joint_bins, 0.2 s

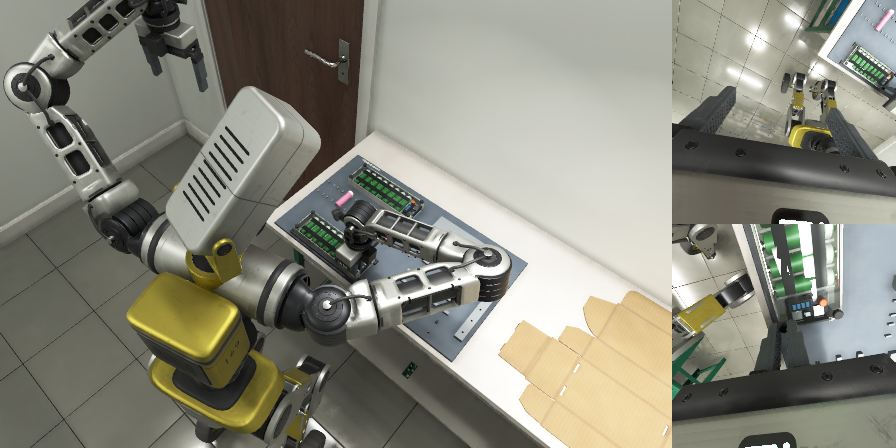R joints 98 52 -109 134 -95 77 8, 307 -171 55, 0 0 -100, 96 -27 0, 9. L joints 163 44 -126 84 -44 116 -145, 343 283 448, 0 0 -100, 0 -100 0, 110. Torso joints 373. Base. Camera -281 -384 1076, 54 25 -80, 44 -90 2

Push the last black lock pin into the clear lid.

128 129 128 128 127 128 127 1 128 128 128 128 128 128 128 255 128 128 128 128
